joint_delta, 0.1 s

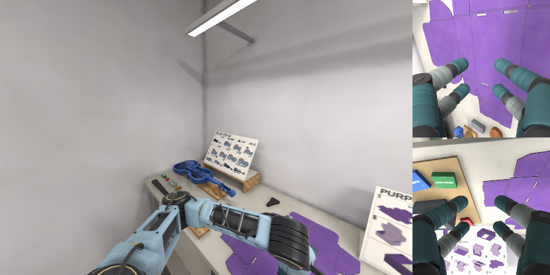R joints 75 40 -73 137 56 -104 -3, 411 -93 165, 50 0 -87, 0 100 0, 30, tips 19 -23 131, 19 23 131, -19 23 131, -19 -23 131. L joints 68 49 -67 129 49 -93 70, 490 148 164, 57 0 -82, -82 0 -57, 29, tips 19 23 131, 19 -23 131, -19 -23 131, -19 23 131. Torso joints 701. Base. Head 53 14. Camera 112 76 602, 59 77 -24, 80 -61 0

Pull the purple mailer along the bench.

R500502501502500500500500t500500500i500499500m500499500r500501501 L501499500501500498501501t500500500i500500500m500500500r500500500 B513553514
